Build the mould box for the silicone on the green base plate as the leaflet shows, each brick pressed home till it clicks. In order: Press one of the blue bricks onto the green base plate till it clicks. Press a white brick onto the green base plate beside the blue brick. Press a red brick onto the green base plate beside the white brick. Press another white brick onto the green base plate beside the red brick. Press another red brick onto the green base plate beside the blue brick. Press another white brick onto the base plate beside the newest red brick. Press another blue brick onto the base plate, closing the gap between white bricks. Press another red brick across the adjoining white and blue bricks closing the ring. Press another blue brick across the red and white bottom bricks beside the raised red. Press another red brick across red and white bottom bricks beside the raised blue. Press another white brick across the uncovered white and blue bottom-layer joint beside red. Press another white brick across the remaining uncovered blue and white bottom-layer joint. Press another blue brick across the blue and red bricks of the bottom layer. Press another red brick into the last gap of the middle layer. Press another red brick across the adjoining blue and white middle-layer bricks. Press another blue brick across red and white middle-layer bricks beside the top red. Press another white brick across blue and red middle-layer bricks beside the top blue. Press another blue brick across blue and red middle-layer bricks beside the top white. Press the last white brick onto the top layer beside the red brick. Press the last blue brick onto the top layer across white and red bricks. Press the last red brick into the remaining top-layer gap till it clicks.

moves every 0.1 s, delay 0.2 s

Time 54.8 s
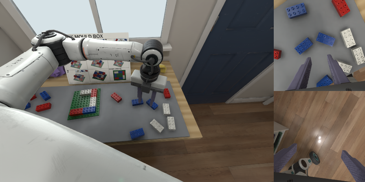C550 R636604228500600500538500408128e617533156 L515610319499600499596501471045e441543325 E522551

L541502503501491498500
L529503503501494498500
L515503502501497499500
hold
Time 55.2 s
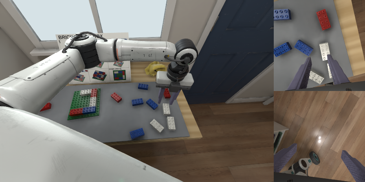C550 R636604228500600500538500408128e617533156 L538610320499600499600501491045e463543322 E522551

hold
hold
L499511500500499500500
L499523499500498500500
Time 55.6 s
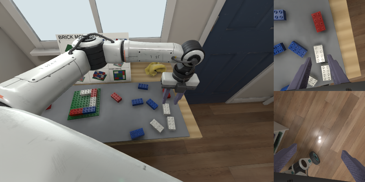C550 R636604228500600500538500408128e617533156 L542611320500600500600500493045e467543321 E522551

L499529499
L500529499
L500524500
L500519500
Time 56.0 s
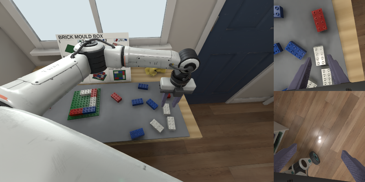C550 R636604228500600500538500408128e617533155 L541619320500600500600500495045e467547321 E522551

L500512500
L500507499500500499460
L500503500500500499460
L499501500500500500460
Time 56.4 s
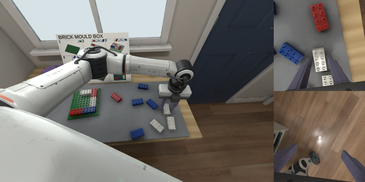C550 R636604228500600500538500408128e617533155 L541627320500600500600500495045e467552320 E522551

L500500500
L500500500500500500465
hold
L500498500
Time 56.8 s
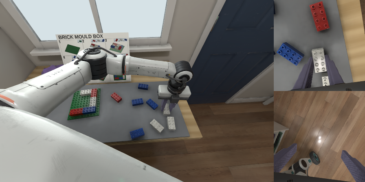C550 R636604228500600500538500408128e617533155 L541628319500600500600500495031e467552320 E522551

L500488500
L498478501
L486473502500499500500
L471473502e473484510
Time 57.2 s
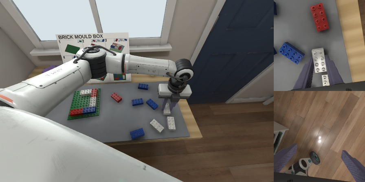C550 R636604228500600500538500408128e617533155 L541625319500600500600500495030e466551320 E522551

L457480503500498500500e459488510
L446490504499498501500e449494507
L440497503499497501500e442497503
L439500502499497501500e441498498
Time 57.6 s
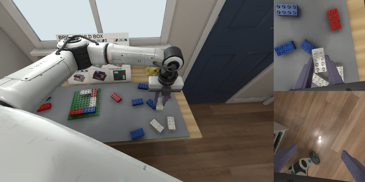C550 R636604228500600500538500408128e617533156 L527615321501600501600499497030e454546324 E522551

L439501502499497501500e442497493
L440501502499497501500
L439501502499497501500
L439500502499497501500
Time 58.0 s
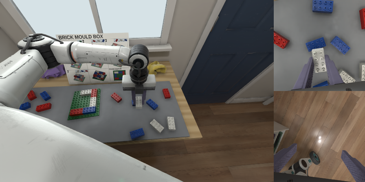C550 R636604228500600500538500408128e617533155 L500615322501600500600499502030e428544323 E522551

L440501502500497501500
L441502502500497501500
L441502502499496501500
L441500503499496501500
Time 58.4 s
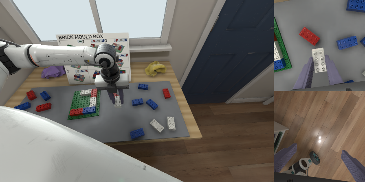C550 R636604228500600500538500408128e617533155 L474615323501600500600499506030e402542314 E522551

L441499504500497501500
L442499504500497501500
L442500503500497500500
L442502502500497500500
